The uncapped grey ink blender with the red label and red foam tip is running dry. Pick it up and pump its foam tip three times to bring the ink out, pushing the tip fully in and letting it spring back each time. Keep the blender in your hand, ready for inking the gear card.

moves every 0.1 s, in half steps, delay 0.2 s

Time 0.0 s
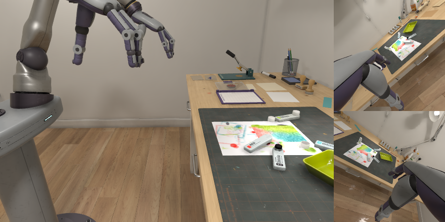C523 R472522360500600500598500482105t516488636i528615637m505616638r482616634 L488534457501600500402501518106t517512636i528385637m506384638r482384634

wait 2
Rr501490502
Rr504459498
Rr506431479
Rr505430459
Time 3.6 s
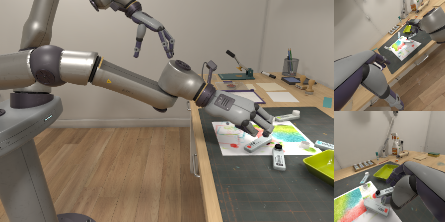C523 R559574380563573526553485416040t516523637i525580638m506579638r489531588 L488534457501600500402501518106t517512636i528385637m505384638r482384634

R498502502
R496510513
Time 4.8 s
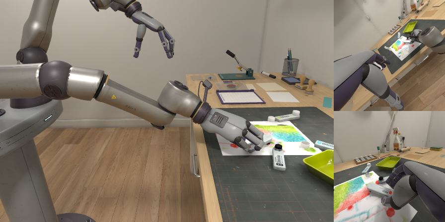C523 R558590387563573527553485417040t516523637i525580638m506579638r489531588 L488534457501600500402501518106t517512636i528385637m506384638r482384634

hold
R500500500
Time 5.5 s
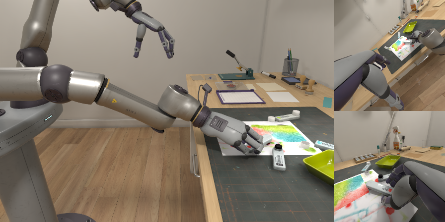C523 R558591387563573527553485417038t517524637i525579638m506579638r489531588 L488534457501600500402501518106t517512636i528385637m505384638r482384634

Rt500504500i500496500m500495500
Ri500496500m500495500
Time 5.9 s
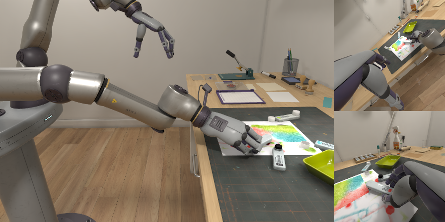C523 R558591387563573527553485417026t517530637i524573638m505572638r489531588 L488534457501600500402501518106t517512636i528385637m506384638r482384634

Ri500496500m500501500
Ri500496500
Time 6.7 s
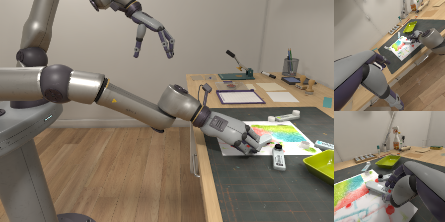C523 R558591387563573527553485417021t517531637i524567638m505571638r489530587 L488534457501600500402501518106t517512636i528385637m506384638r482384634

R489488498t500508498i500498500m500494498r500499495
R475484499499504504500i500498499r500499495
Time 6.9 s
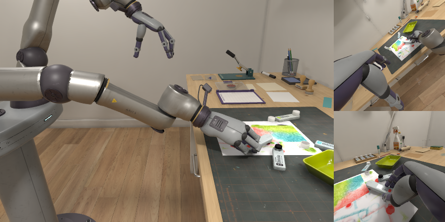C523 R558591387563573527553485417020t517532637i524566637m506571638r489529584 L488534457501600500402501518106t517512636i528385637m505384638r482384634

R461484499496506509500t499503499i500499500m500495498r500499495
R455486498494506511500t499504499r500499495
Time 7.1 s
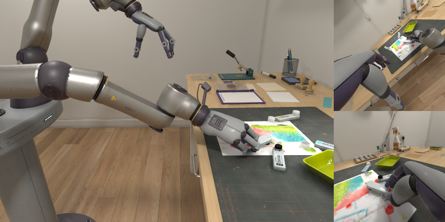C523 R556590387563573526553485416019t517533636i524565637m506571638r489528580 L488534457501600500402501518106t517512636i528385637m505384638r482384634

R453494499494506513500t499506499m500494498r500500495
R457502498496506511500t500508499i500499500r500500496
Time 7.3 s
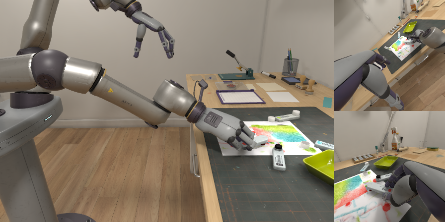C523 R551588387561576523551485415019t517532636i524565637m506571638r489528577 L488534457501600500402501518106t517512636i528385637m505384638r482384634

R463510497497504507500t500509498i500498499m500493498r500500496
R475516499t500510497i500497499m500492497r500500497
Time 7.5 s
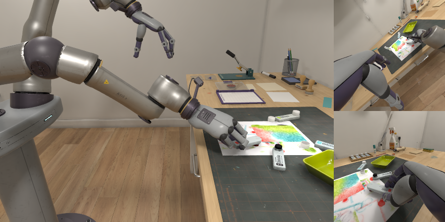C523 R546587387558579521550486414019t517532637i524565637m505571638r489528574 L488534457501600500402501518106t517512636i528385637m506384638r482384634

R486516501498500502500t500508497i500497499m500493497
R494510499t500507498i500498499
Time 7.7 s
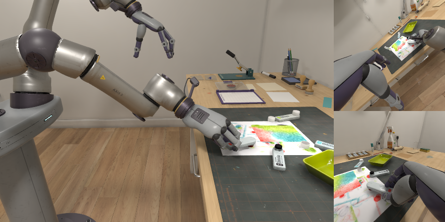C523 R543589386557580519549486414019t517533637i524565637m505571638r489528572 L488534457501600500402501518106t517512636i528385637m506384638r482384634

Rr500500499
R500502500500500502500
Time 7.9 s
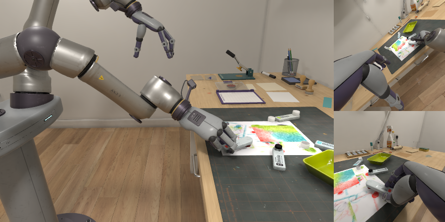C523 R541590386557580519549485414019t517533636i524565637m505571638r489528571 L488534457501600500402501518106t517512636i528385637m506384638r482384634

hold
hold
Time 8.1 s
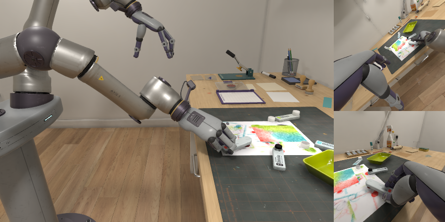C523 R541591386556580519549486414019t517532636i524565637m506571638r489528571 L488534457501600500402501518106t517512636i528385637m506384638r482384634

Rt500506499m500496499
Rt500502500i500499500m500499500
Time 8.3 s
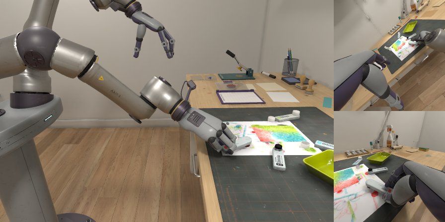C523 R541591386556581519549486414019t517532636i524565637m505571638r489528570 L488534457501600500402501518106t517512636i528385637m505384638r482384634

Rt500499500i500501500m500501500
Rt500499500i500502500m500501500
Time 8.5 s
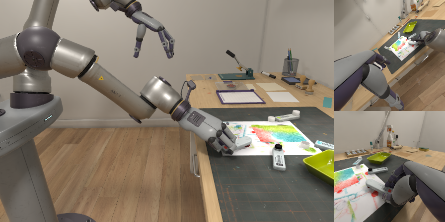C523 R541591386556581519549486414019t517532637i524565637m506571638r489528570 L488534457501600500402501518106t517512636i528385637m505384638r482384634

Rt500498500i500503500m500502500
Rt500497499i500503500m500502499
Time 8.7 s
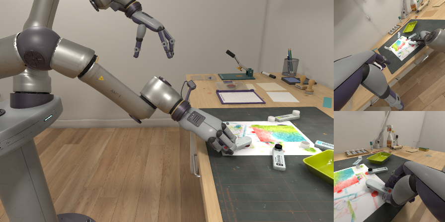C523 R541591386556581519549486414021t517531637i524566637m505572639r489528570 L488534457501600500402501518106t517512636i528385637m506384638r482384634

Rt500494500i501508501m500505500r500500503
Rt500491500i501513501m500509500r500501510
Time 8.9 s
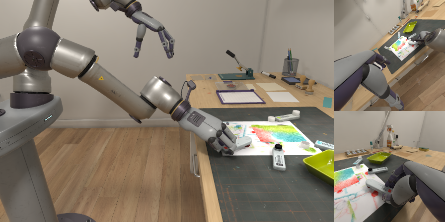C523 R541591386556581519549486414023t517530637i524568637m506573639r489528570 L488534457501600500402501518106t517512636i528385637m505384638r482384634

Rm500508500r500501510
Ri501507500r500502510
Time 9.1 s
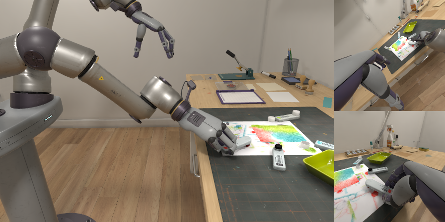C523 R541591386556581519549486414030t517527636i524572637m506576638r489528572 L488534457501600500402501518106t517512636i528385637m505384638r482384634

Ri500503500r500502509
Rr500502507
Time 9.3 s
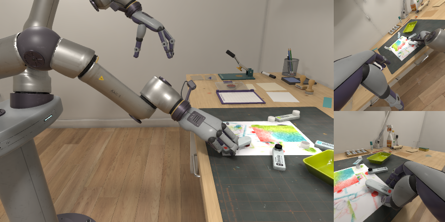C523 R541591386556581519549486414042t517522637i525580638m505582638r489528579 L488534457501600500402501518106t517512636i528385637m506384638r482384634

hold
Rr500501502
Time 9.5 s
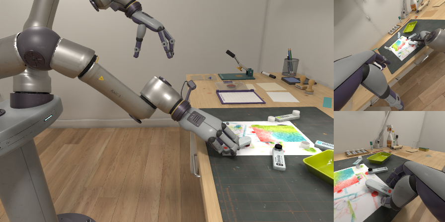C523 R541591386556581519549486414044t517521637i525581638m506582638r489530585 L488534457501600500402501518106t517512636i528385637m506384638r482384634

R502500500
R509498504502502498500
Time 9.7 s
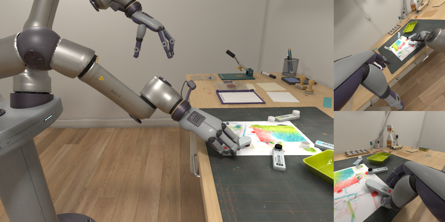C523 R541591386556581519549486414045t517521637i525582638m505583638r489531587 L488534457501600500402501518106t517512636i528385637m506384638r482384634

R518496509503502495500
R527496513505502495500
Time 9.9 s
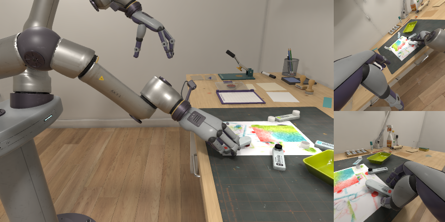C523 R542590386557580519548486414045t517521637i525582638m506583638r489531588 L488534457501600500402501518106t517512636i528385637m506384638r482384634

R534496516505504495500t499500500
R536498520505504495500
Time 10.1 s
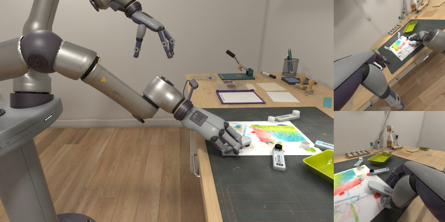C523 R545590388558579520547487413045t517521637i525582638m505583638r489531588 L488534457501600500402501518106t517512636i528385637m506384638r482384634

R536502518505504493500
R529504513505504493500
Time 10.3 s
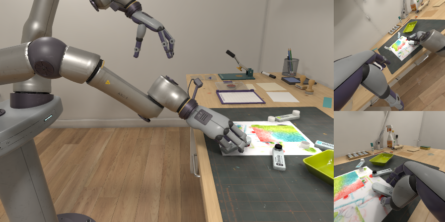C523 R549590390560577521546488412045t516521637i525582638m506583638r489531588 L488534457501600500402501518106t517512636i528385637m506384638r482384634

R520504510503504495500
R511502506
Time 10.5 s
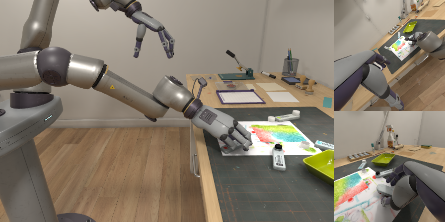C523 R553590391562576521545489411045t516521637i525582638m505583638r489531588 L488534457501600500402501518106t517512636i528385637m505384638r482384634

hold
hold
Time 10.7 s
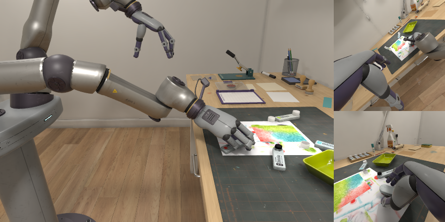C523 R554590392562575521544489411045t516521637i525582638m506583638r489531588 L488534457501600500402501518106t517512636i528385637m506384638r482384634

hold
R500502498t500505500i500495500m500495500
R501502496
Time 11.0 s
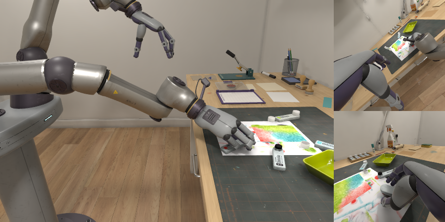C523 R554590392563575521544489411045t516521637i525582638m505583638r489531588 L488534457501600500402501518106t517512636i528385637m506384638r482384634

Ri500495500m500494500
Rt500504500i500495500m500494500
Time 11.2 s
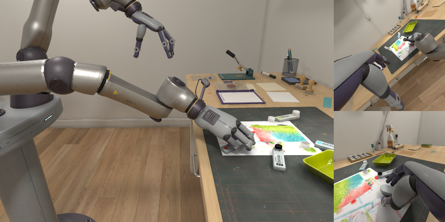C523 R554590392563575521544489411038t516524637i525578638m506579638r489531588 L488534457501600500402501518106t517512636i528385637m506384638r482384634

Ri500495500m500495500
Rt500503500i500495500m500494500
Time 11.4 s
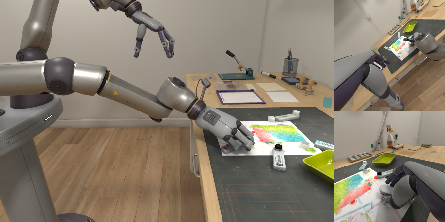C523 R554590392563575521544489411034t516526637i525576638m506576638r489531588 L488534457501600500402501518106t517512636i528385637m505384638r482384634

Rt500504500i500495500m500494500
Rt500504500i500495500m500495500
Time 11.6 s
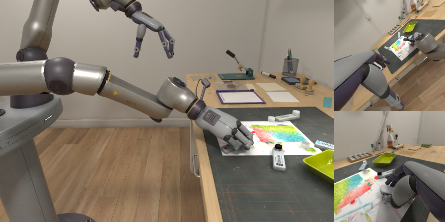C523 R554590392563575521544489411028t516528637i524573638m505573638r489531588 L488534457501600500402501518106t517512636i528385637m505384638r482384634

Rt500499500i500499500m500494500
Rt501508498i500496499m500496498
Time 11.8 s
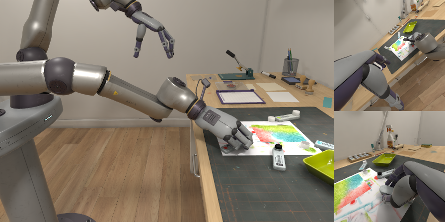C523 R554590392563575521543489411025t516528637i524571638m505570638r489531588 L488534457501600500402501518106t517512636i528385637m506384638r482384634

R498494502t502523493i499489496m500490495r500499496
R497486505498498502500t504538486i499482494m500484491r500498495
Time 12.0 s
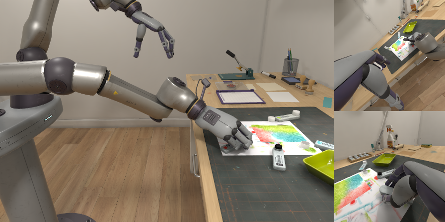C523 R554590392563575521543489411025t517527637i524570638m505568639r489531588 L488534457501600500402501518106t517512636i528385637m505384638r482384634

R492476512493492507500t504539484i498481492m500482490
R487472519488486512500t504539484i498480492m500481490r500499495
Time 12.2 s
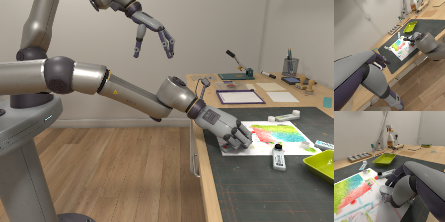C523 R554589392562575521544488411022t517530636i524570638m506568638r489530585 L488534457501600500402501518106t517512636i528385637m506384638r482384634

R483476528487484515500i498479492r500499495
R480488532487484517500r500499495
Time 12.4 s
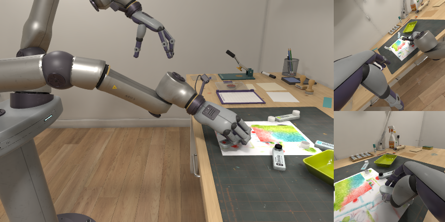C523 R552586394558579521549487414021t517531636i524569638m506568638r489529583 L488534457501600500402501518106t517512636i528385637m505384638r482384634

R481500530487484515500r500499495
R484510525488486514500r500499495
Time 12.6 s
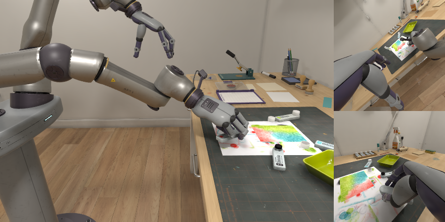C523 R550585398552583520555486418021t517531637i524569638m505568638r489528579 L488534457501600500402501518106t517512636i528385637m505384638r482384634

R489514516490490512500r500499495
R494516509491492508500r500500495
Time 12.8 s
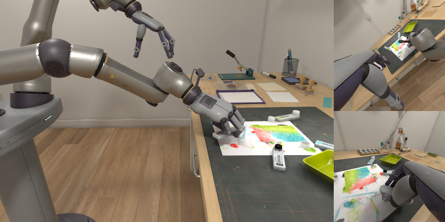C523 R548586400546587519560485422021t517531636i524569638m505568638r489528576 L488534457501600500402501518106t517512636i528385637m505384638r482384634

R498510502
R500502502500498502500
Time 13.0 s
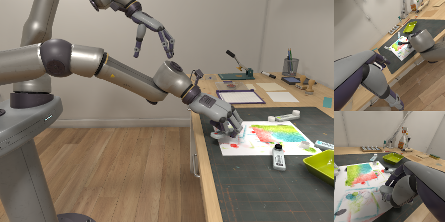C523 R547588401543589517563484424021t517531636i524569638m505568638r489527573 L488534457501600500402501518106t517512636i528385637m505384638r482384634

R500500500
R500500500500500500500
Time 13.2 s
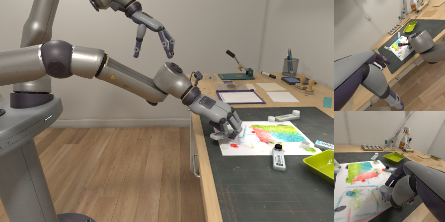C523 R547588402542589518564484425021t517531636i524569638m506568638r489528571 L488534457501600500402501518106t517512636i528385637m505384638r482384634

hold
R500502500
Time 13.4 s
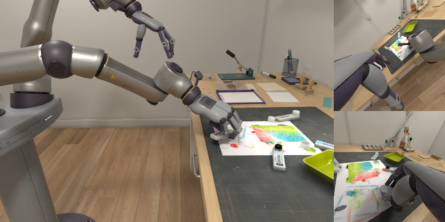C523 R547588402542589518564485425021t517531637i524569638m506568638r489528571 L488534457501600500402501518106t517512636i528385637m506384638r482384634

R500512500
R500522500
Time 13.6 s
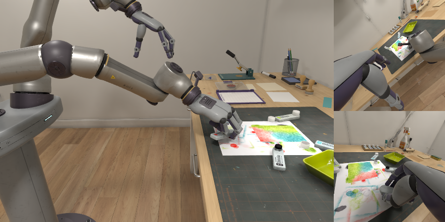C523 R547588402542589518564484425021t517531636i524569638m505568638r489528571 L488534457501600500402501518106t517512636i528385637m506384638r482384634

R500524500
R498528500t502538483r500500499
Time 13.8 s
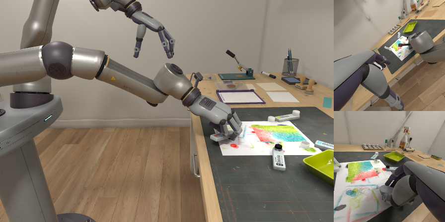C523 R547590402543589518564484425021t517531636i524569638m505568638r489528571 L488534457501600500402501518106t517512636i528385637m505384638r482384634

R498524500
hold
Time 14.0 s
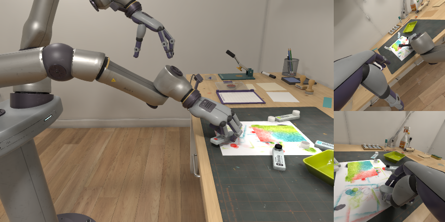C523 R547591401543588518564484425021t518531636i524570638m506568638r489528571 L488534457501600500402501518106t517512636i528385637m505384638r482384634

hold
R498512502
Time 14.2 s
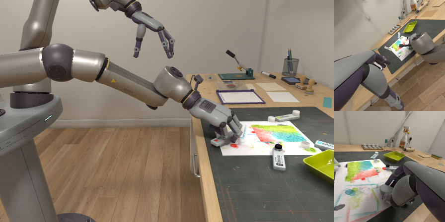C523 R547591401543588518564484424021t517531636i524570638m505568638r489528570 L488534457501600500402501518106t517512636i528385637m506384638r482384634

R498502502
R498496500
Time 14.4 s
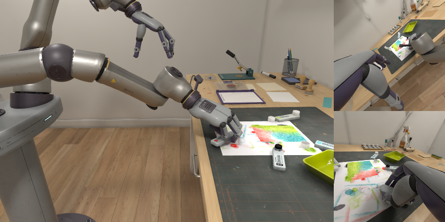C523 R547591402543588518564484425021t517531636i524570638m506568638r489528570 L488534457501600500402501518106t517512636i528385637m505384638r482384634

R498494498
R498502498
